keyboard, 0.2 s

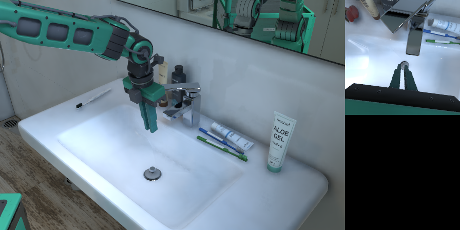R -66 616 875, 10 99 11, 73 0 -68, 12. Camera 1550, 0 55 84, 100 0 0

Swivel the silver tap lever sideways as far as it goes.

> r45 w17 i3 l3 x4
